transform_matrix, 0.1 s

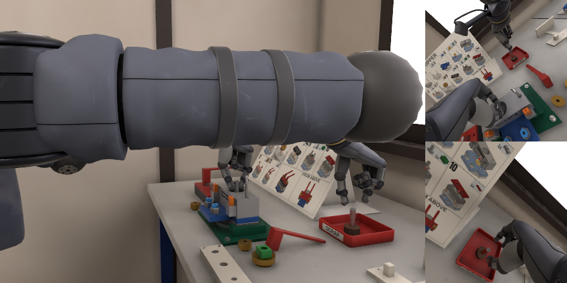R 680 -344 83, 1 0 -100, 82 -58 1, 20, tips 15 22 124, 15 72 126, 6 43 74, -10 40 66, -21 40 59. L 582 -114 98, 3 -2 -100, -82 58 -3, 2, tips 16 -34 124, 16 -56 125, 6 -45 63, -10 -43 56, -22 -42 51. Base. Camera -73 -542 308, 79 60 -15, 60 -80 0
right matrix: 0.577 0.817 0.008 0.680 0.817 -0.577 0.003 -0.344 0.007 0.005 -1.000 0.083; gripper: 0.020; thumb: 0.015 0.022 0.124; index: 0.015 0.072 0.126; middle: 0.006 0.043 0.074; ring: -0.010 0.040 0.066; little: -0.021 0.040 0.059
left matrix: -0.578 -0.815 0.027 0.582 -0.816 0.578 -0.022 -0.114 0.003 -0.035 -0.999 0.098; gripper: 0.002; thumb: 0.016 -0.034 0.124; index: 0.016 -0.056 0.125; middle: 0.006 -0.045 0.063; ring: -0.010 -0.043 0.056; little: -0.022 -0.042 0.051
base: 0.000 0.000 0.000

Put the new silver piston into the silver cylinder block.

right matrix: 0.577 0.817 0.008 0.680 0.817 -0.577 0.002 -0.344 0.007 0.005 -1.000 0.083; index: 0.015 0.071 0.126
left matrix: -0.578 -0.816 0.026 0.582 -0.816 0.578 -0.021 -0.114 0.003 -0.033 -0.999 0.097; gripper: 0.006; thumb: 0.016 -0.030 0.124; index: 0.015 -0.060 0.126; little: -0.021 -0.041 0.051
